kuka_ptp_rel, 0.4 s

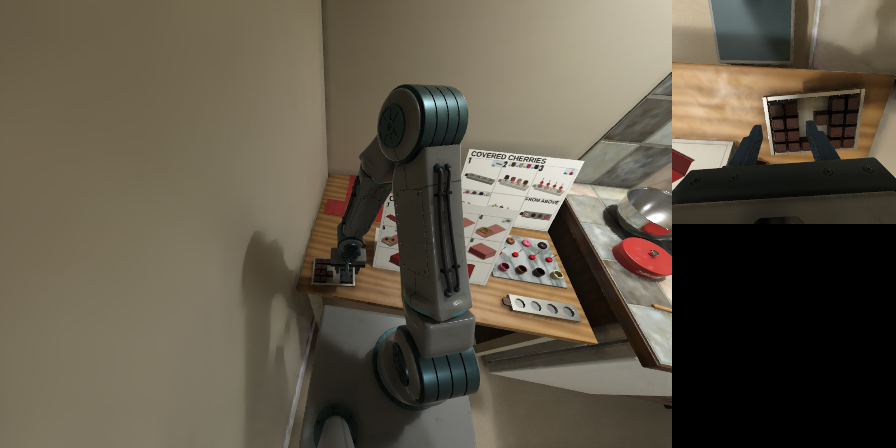R joints -17 38 17 139 -70 11 -87, 333 168 76, 0 0 -100, -10 99 0, 56. Torso joints 614. Base. Head 8 54. Camera -4 160 816, 58 8 -81, 14 -99 0

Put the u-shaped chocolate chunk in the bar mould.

PTP_REL {A1 3.44, A2 0.57, A3 2.87, A4 -1.57, A5 2.98, A6 2.29, A7 -2.93}
GRIP(58.7)
